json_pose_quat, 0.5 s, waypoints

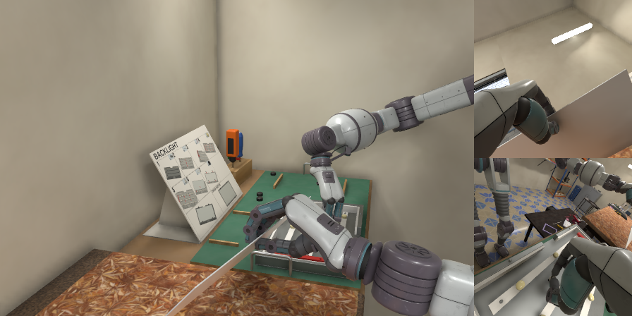R 556 -67 33, 5 -11 -99, -38 92 -12, 0, tips 24 43 133, 27 71 136, 9 55 79. L 622 520 252, 84 -22 -50, -48 12 -87, 0, tips 21 -46 152, 28 -62 153, 5 -63 153. Base. Camera 444 1195 599, 30 -91 -28, -95 -31 -1
{"right": {"position": [0.556, -0.067, 0.033], "rotation": [0.013, -0.195, 0.979, -0.059], "gripper": 0.000, "thumb": [0.024, 0.043, 0.133], "index": [0.027, 0.071, 0.136], "middle": [0.009, 0.055, 0.079]}, "left": {"position": [0.622, 0.520, 0.252], "rotation": [0.305, -0.530, 0.685, -0.396], "gripper": 0.000, "thumb": [0.021, -0.046, 0.152], "index": [0.028, -0.062, 0.153], "middle": [0.005, -0.063, 0.153]}, "base": [0.000, 0.000, 0.000]}

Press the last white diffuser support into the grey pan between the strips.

{"right": {"position": [0.560, -0.043, 0.025], "thumb": [0.025, 0.049, 0.130], "index": [0.028, 0.065, 0.133]}, "left": {"rotation": [0.306, -0.530, 0.684, -0.397], "thumb": [0.026, -0.071, 0.142], "index": [0.029, -0.042, 0.143], "middle": [0.006, -0.055, 0.149]}}
